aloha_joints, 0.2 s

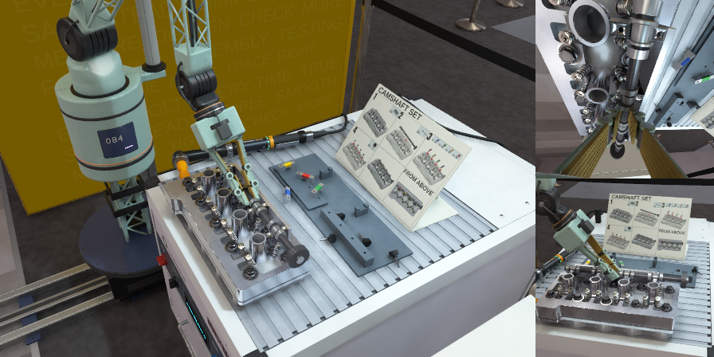R joints -21 40 139 8 -37 -165, 700 220 149, 60 13 -79, 0 99 16, 18. Torso joints 143. Camera 1572 -217 995, -67 39 -63, 50 87 0
[-0.360, 0.704, 2.434, 0.148, -0.651, -2.879, 0.10, 0.143]

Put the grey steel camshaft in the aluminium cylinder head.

[-0.360, 0.714, 2.428, 0.151, -0.651, -2.883, 0.16, 0.143]
